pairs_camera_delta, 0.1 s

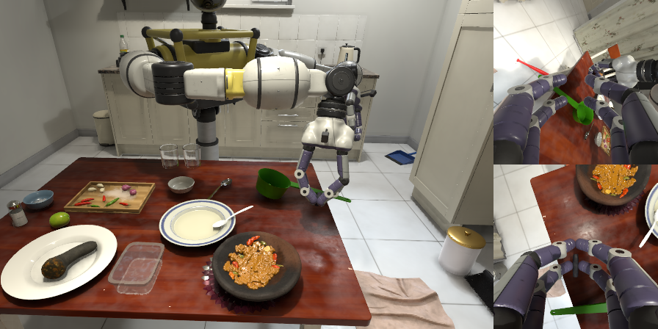R 217 97 886, -12 98 13, -94 -15 29, 0, tips 30 -12 234, 29 11 234, -29 18 235, -29 -19 235. L 385 -124 1122, -18 83 -53, -48 -54 -69, 40, tips 29 32 234, 29 -33 235, -29 -33 234, -29 33 234. Camera 604, 1 -89 -45

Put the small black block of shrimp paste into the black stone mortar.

R: position x=-35 y=+9 z=-39 rotation rx=+0.3 ry=+0.1 rz=+0.4 thumb thumb_x=+0 thumb_y=+1 thumb_z=+0 index index_x=+0 index_y=-2 index_z=-1 middle middle_x=+0 middle_y=-4 middle_z=-1 ring ring_x=+0 ring_y=+5 ring_z=-2 | L: position x=+0 y=+0 z=+0 rotation rx=+0.1 ry=+0.0 rz=+0.0 thumb thumb_x=+0 thumb_y=+0 thumb_z=+0 index index_x=+0 index_y=+0 index_z=+0 middle middle_x=+0 middle_y=+0 middle_z=+0 ring ring_x=+0 ring_y=+0 ring_z=+0
